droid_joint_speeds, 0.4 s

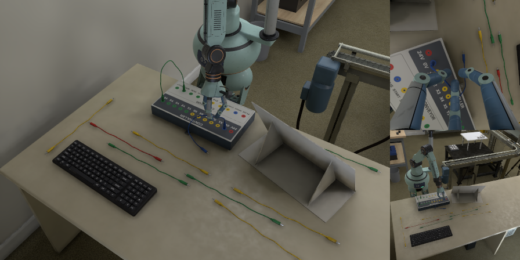R joints -26 32 124 64 1 9, 418 220 143, 26 18 -95, 67 -75 4, 17, tips 0 -16 147, 14 8 147, -14 8 147. Torso joints 311. Base. Camera 1336 759 1147, -58 -39 -71, -56 83 0

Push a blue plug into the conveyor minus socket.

[0.55, 0.35, -0.50, -0.31, 1.04, 0.55, 0.88, 0.000, 0.000, 0.000, 0.000, 0.000, 0.000, 0.000, 0.000, 0.000, 0.000, 0.000, 0.000, 0.000]
